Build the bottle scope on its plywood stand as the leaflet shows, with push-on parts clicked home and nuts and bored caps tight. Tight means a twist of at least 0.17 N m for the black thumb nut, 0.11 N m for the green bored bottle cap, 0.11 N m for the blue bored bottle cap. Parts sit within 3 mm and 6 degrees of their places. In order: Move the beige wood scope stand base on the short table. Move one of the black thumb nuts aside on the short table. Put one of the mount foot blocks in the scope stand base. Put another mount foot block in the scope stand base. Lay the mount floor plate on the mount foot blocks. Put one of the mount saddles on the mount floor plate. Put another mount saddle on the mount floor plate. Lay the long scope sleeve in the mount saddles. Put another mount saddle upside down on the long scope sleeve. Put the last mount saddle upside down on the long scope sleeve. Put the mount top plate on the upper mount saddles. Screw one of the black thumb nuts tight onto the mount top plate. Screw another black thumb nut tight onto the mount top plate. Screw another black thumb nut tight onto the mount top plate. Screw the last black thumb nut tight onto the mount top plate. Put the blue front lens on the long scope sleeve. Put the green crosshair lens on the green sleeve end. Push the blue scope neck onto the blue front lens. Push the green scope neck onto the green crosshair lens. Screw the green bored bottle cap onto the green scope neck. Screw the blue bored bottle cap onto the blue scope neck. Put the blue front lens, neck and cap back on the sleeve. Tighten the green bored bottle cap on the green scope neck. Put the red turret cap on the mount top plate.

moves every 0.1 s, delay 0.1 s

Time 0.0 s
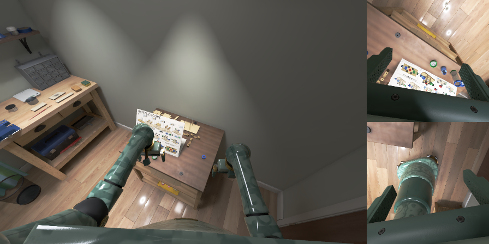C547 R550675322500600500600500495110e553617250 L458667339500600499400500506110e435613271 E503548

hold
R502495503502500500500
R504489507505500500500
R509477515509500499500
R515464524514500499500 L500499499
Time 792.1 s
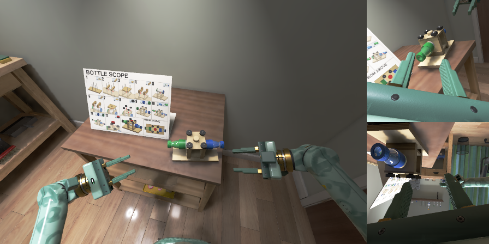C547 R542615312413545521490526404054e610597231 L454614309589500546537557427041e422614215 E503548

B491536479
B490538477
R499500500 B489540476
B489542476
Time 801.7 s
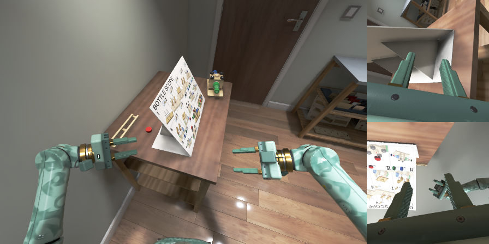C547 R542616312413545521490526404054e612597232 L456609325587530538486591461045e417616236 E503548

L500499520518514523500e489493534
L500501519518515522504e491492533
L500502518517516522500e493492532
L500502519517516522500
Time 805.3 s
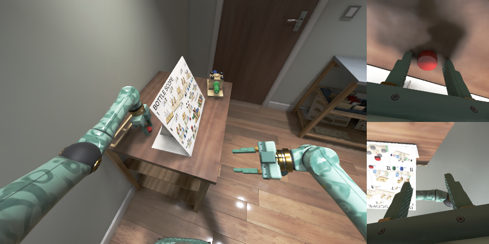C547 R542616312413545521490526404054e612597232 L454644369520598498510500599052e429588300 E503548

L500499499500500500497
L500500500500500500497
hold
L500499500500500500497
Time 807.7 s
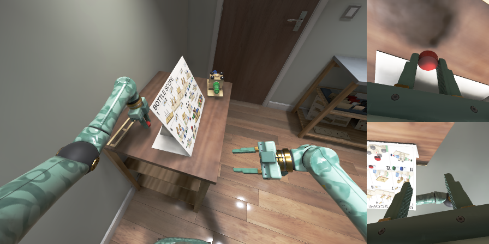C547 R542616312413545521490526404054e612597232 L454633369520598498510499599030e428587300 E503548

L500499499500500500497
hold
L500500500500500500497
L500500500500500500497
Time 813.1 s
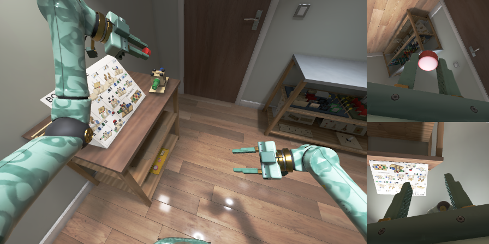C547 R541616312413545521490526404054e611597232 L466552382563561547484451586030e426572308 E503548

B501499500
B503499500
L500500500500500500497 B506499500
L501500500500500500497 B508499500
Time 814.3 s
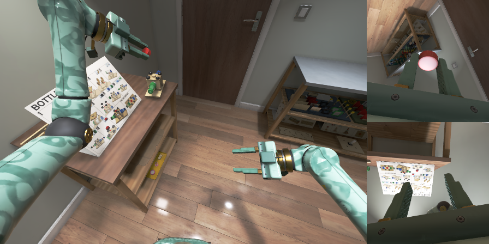C547 R542616312413545521490526404054e612597232 L467552382564561547484451586030e426572309 E503548

L499500500500500500497 B524494500
L500499499500500500497 B526494501
L501499499500500500497 B527494501
L500500500500500500497 B527493500
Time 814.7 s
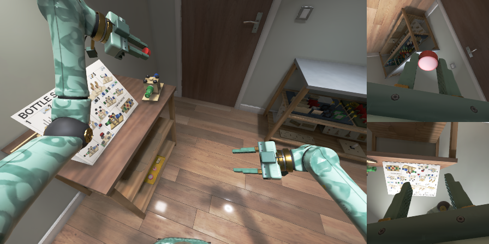C547 R542616312413545521490526404054e612597232 L466552382563561547484451586030e426572309 E503548

L499500500500500500497 B528493500
B528494500
B528494500
B528493500
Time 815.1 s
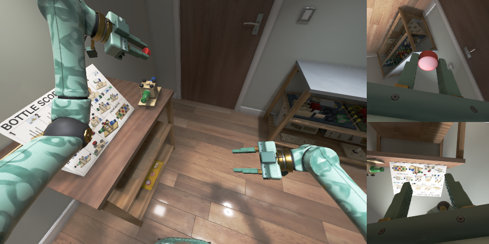C547 R542616312413545521490526404054e612597234 L466552382564561547484451586030e426572310 E503548

L501499499500500500497 B528493501
L501500499500500500497 B527494501
L499500500501500500497 B527494500
L499500500500500500497 B525494500
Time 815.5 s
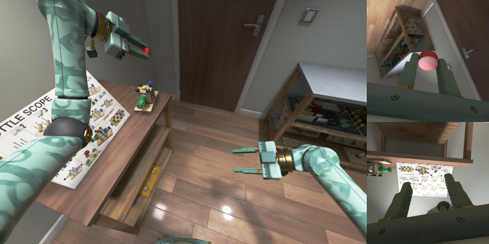C548 R542616312413545521490526404054e612597233 L466552382563561547484451586030e426572310 E503548

L501499499500500500500 B524494500
B523495500
B522495501
B520495501
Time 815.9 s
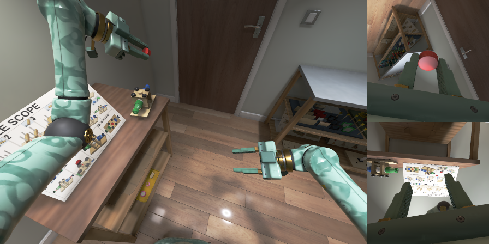C547 R541616312413545521490526404054e611597232 L466552382563561547484450585030e426572308 E503548

B518496500
L500498498500500500497 B517496500
L499499499500500500497 B514497500
L500500500500500500497 B512497500
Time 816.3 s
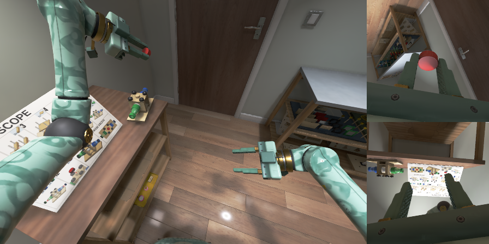C547 R542616312413545521490526404054e612597232 L467552382564561547484450585030e426572308 E503548

L500499499500500500497 B510497500
L500499499 B508498500
B505499500
B503500500
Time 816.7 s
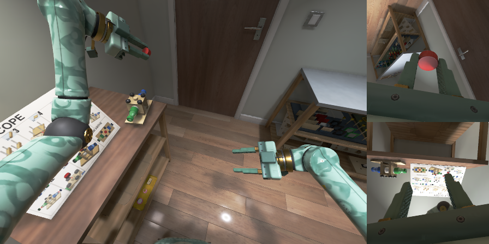C547 R541616312413545521490526404054e611597232 L467552382563561547484451586030e426572308 E503548

L499499498500500500497
L500499499500500500497
L501499500500500500497
hold
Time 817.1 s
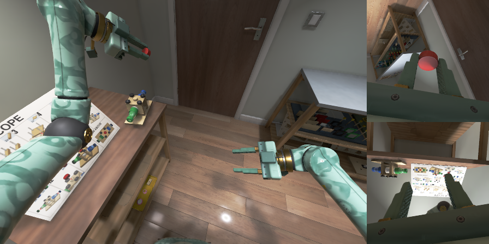C547 R542616312413545521490526404054e612597232 L466552382563561547484451586030e426572309 E503548

hold
hold
B501500500
B504499500
L500500500500500500497 B509497499
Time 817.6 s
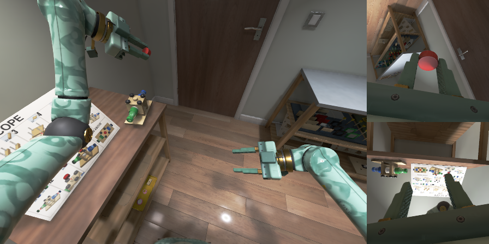C547 R542616312413545521490526404054e612597233 L467552382563561547484451585030e426572309 E503548

L500500501500500500497 B514495499
L501500501500500500497 B518493499
B520492498
L500500499500500500497 B522492498
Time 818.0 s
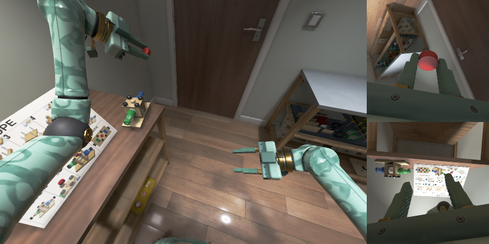C547 R542616312413545521490526404054e612597232 L467552382564561547484451585030e426572309 E503548

L500499499500500500497 B524492498
L500500501500500500497 B524491498
B523491498
B521493498
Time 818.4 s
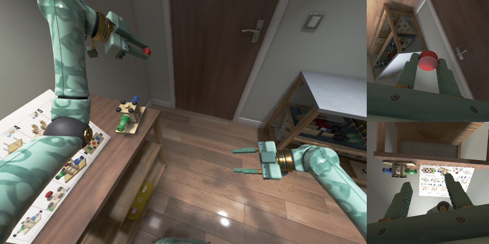C547 R542616312413545521490526404054e612597232 L467552382564561547484451586030e426572309 E503548

L499499498 B518494499
B513495499
L499499498500500500497 B509497499
L500498498500500500497
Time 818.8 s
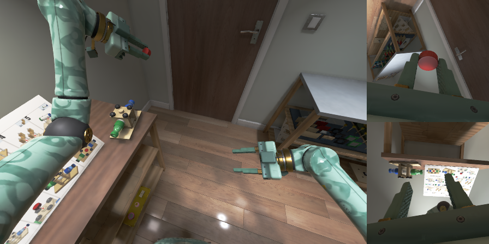C548 R542616312413545521490526404054e612597232 L467552382564561547484451586030e426572308 E503548

L499499499500500500497
hold
hold
hold
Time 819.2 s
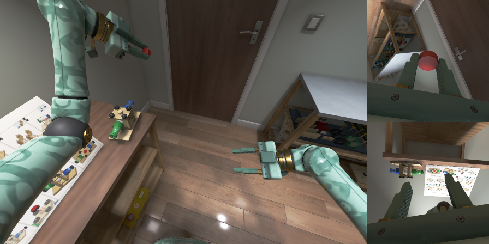C547 R542616312413545521490526404054e612597232 L467552382564561547484451586030e426572309 E503548

hold
L500499499500500500497
L500499499500500500497
L500499499500500500497
L500499500500500500497
L499500499500500500497
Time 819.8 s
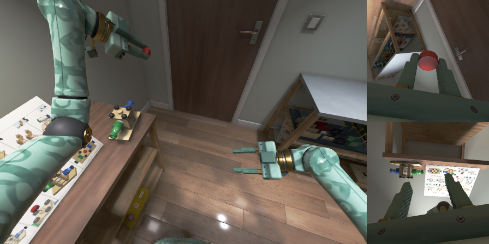C547 R542616312413545521490526404054e612597232 L467552382563561547484451586030e426572309 E503548

L497503495498498500500
L493508490494494500500
L487517480489489500500
L481524471484485500500
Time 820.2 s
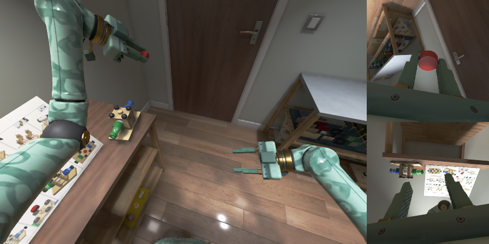C547 R542616312413545521490526404054e612597232 L463556378559566547476458588030e421575306 E503548

L476530467480481500500
L473533466478478501500
L473532470479477501500e462502481
L474530476480476501500e467497484
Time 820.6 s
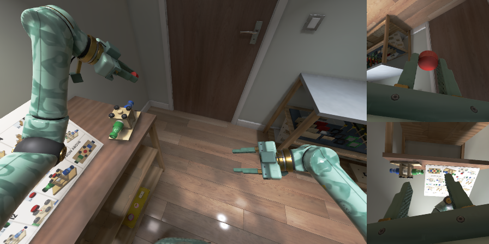C547 R542616312413545521490526404054e612597232 L452569364543579543448484584030e405579298 E503548

L473529486481474502500e473493488
L470529497483472503500e480491493
L468529507484472503500e488491497
L467529514486472504500e496492502
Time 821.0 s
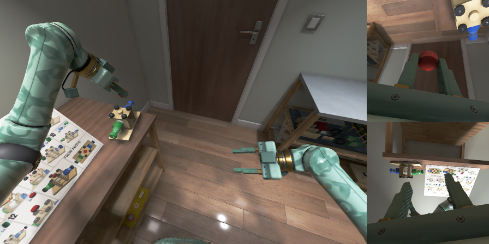C547 R542616312413545521490526404054e612597232 L441581361527590535421499562030e397577294 E503548

L465529520489471505500e502495505
L463531524490471505500e508497507
L468528522492476505500e511499508
L476523516495482504500
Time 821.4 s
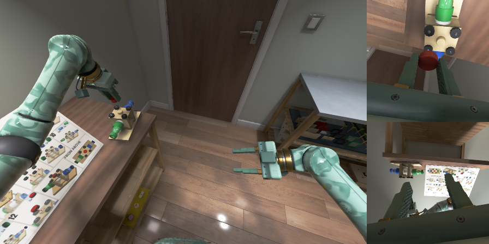C547 R542616312413545521490526404054e612597232 L426594370508597525403501523030e398574296 E503548

L486519509498489503500
L495515504
L500509501
L501503500500500500497
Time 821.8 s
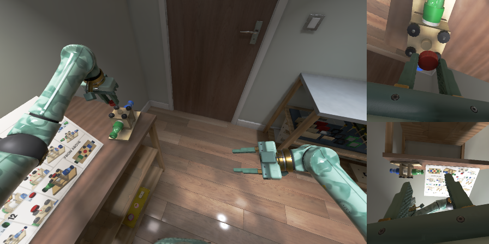C547 R542616312413545521490526404054e612597232 L421602374501597522401498510030e401576297 E503548

L500500499500500500497
L500499499500500500497
L500499500500500500497
L500500500500500500497
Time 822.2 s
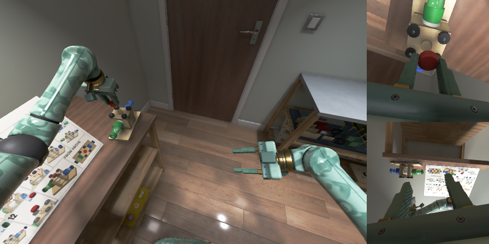C547 R542616312413545521490526404054e612597232 L421602374501598522401498510030e401576297 E503548

L500500500500500500497
L500499499501500500497
L500499499501500500497
L500500499500500500497
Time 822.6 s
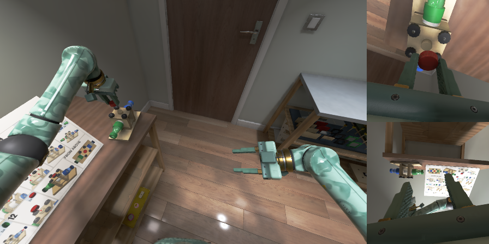C547 R542616312413545521490526404054e612597232 L421603374501597523400498510030e401576297 E503548

L500500500
L501505504500500500497
L502511507
L503516508500500500500
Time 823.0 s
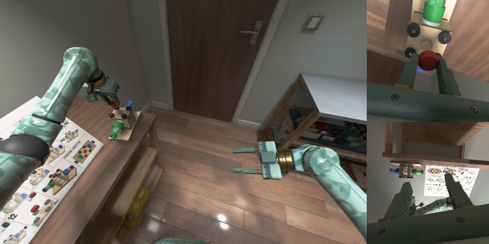C547 R542616312413545521490526404054e612597232 L421604375501597522400498510030e402576297 E503548

L502518507
L501517504
L501514501500500500497
L500508500500500500497
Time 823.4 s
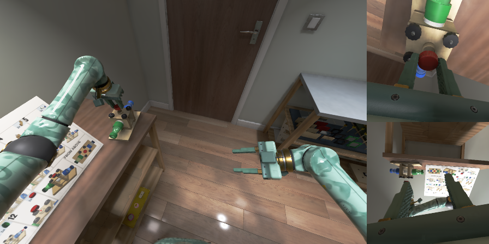C547 R542616312413545521490526404054e612597232 L422612377501598522401499510030e405578298 E503548

L500502500501500500497
L500499499501500500497
L499499499500500500497
L499500500500500500497
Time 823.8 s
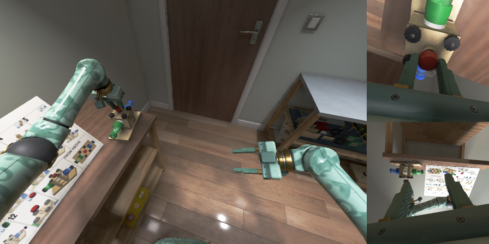C547 R542616312413545521490526404054e612597232 L422613377501597522401498510030e405579297 E503548

L500499500500500500497
L501500499500500500493
L500503500
L499506500
